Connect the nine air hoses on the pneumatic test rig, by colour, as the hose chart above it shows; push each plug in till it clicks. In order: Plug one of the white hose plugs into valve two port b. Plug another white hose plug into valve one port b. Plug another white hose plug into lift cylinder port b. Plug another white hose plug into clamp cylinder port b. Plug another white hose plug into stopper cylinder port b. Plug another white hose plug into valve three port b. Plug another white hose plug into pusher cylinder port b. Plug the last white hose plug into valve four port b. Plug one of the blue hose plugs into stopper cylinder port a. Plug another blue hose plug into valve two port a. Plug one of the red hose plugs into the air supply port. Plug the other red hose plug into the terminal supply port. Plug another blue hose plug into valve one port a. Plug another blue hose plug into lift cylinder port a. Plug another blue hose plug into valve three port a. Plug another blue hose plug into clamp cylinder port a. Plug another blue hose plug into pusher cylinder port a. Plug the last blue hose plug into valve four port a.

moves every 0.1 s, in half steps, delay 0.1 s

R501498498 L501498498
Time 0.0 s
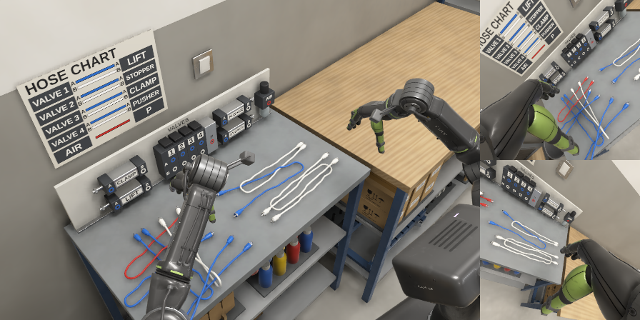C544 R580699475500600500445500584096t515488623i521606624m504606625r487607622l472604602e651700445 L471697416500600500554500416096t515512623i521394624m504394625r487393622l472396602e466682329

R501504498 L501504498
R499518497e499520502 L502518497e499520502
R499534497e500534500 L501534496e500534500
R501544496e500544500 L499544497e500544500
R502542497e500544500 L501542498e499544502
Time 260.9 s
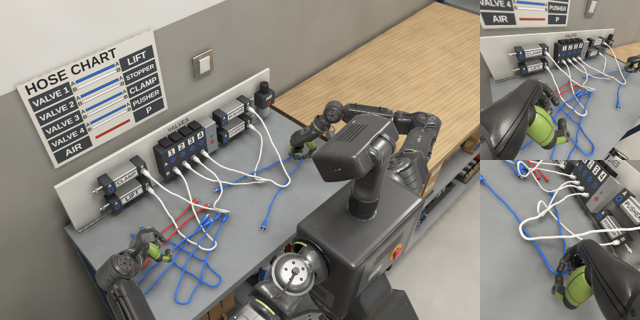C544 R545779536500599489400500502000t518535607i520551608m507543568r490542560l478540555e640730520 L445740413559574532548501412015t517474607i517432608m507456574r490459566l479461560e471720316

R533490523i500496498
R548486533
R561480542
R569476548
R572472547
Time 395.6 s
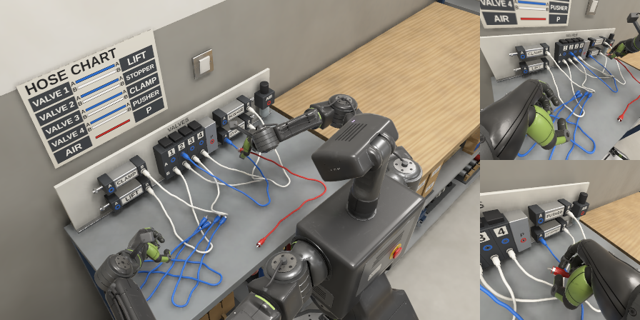C544 R494749521456589514531500595003t518533607i519558608m507545562r490543555l478542551e573713526 L445739413559574532548500412014t517474606i517433607m506456575r490460566l479461559e472711315

R524478582500538500500e512462501
R532474580502534501500t501508497i501491495
R540486576500530500500t501507497i501492495
R547494576500526500500
R554500573501522498500
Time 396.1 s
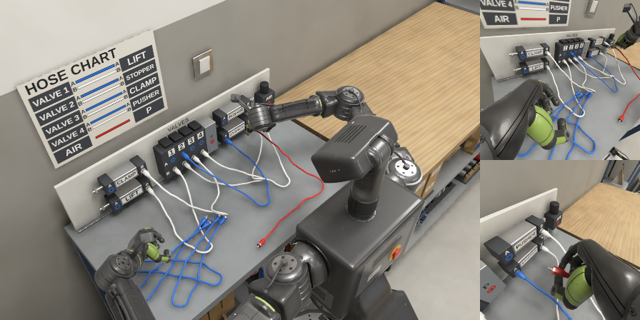C544 R503745543463589526558501581003t518533607i519558608m507545562r490543555l478542551e579709527 L445740413559574532548500412014t517474606i517433607m506456575r490460566l479461559e472713315

R558502571501522498500e539498510
R558500571502522501500e536494508
R555498572501520503500
R555500572499518502500
R552496572493514507500
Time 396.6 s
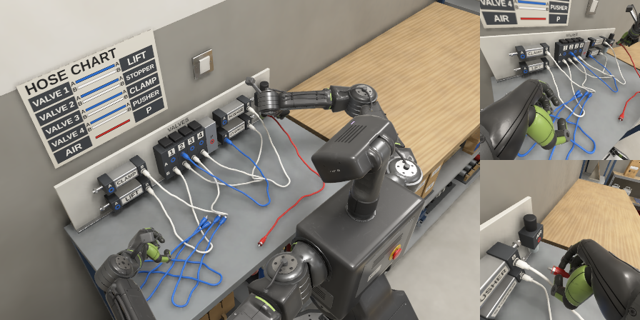C544 R517746564468589532573501568003t518533607i519558608m507545562r490543555l478542551e590709530 L445740413559574532548500412014t517474606i517433607m506456575r490460566l479461559e472713315

R546496571486510517500
R540516569476502527500
R531542565470494533500t502509496i502490494
R520564560473492532500t502511495i502489493
R508572552479494527500t501513494i502487492
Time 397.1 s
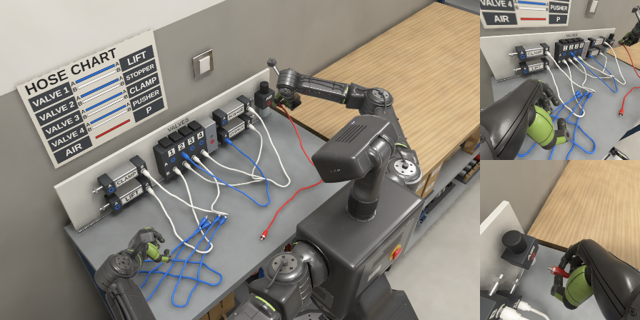C544 R525754581448585513570533564003t518533607i519558608m507545562r490543555l478542551e603716531 L445740413559574532548500412014t517474606i517433607m506456575r490460566l479461559e472713315

R494560540486496517500t501514493i502486491
R485538529494498508500t502516492i503484489
R485518514t502517491i502483488
R493508507t502515493i502485490
R498500503t501510496i502489493
